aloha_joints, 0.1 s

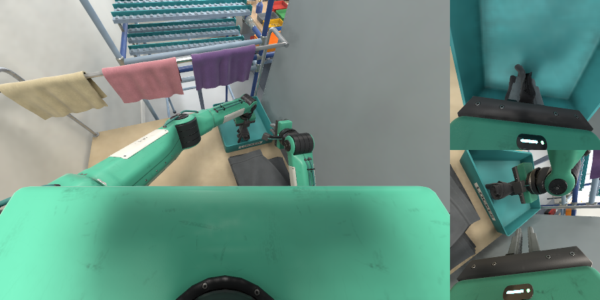R joints -7 7 -4 128 7 -69 -90, 535 -225 263, 78 12 -62, 61 9 79, 13. L joints 59 -14 -82 31 61 -72 -118, 653 -109 89, 0 1 -100, 26 -97 -1, 17. Torso joints 859. Base. Head 0 62. Camera 120 -3 831, 47 0 -88, 0 -100 0
[1.028, -0.239, -1.438, 0.540, 1.061, -1.258, -2.057, 0.15, -0.115, 0.119, -0.074, 2.233, 0.129, -1.197, -1.569, 0.12, 0.859, 0.000, 0.000, 0.000, -0.001, 1.082]

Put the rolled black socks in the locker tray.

[1.015, -0.216, -1.439, 0.561, 1.054, -1.249, -2.058, 0.12, -0.115, 0.119, -0.074, 2.233, 0.129, -1.197, -1.569, 0.12, 0.859, 0.000, 0.000, 0.000, -0.002, 1.082]
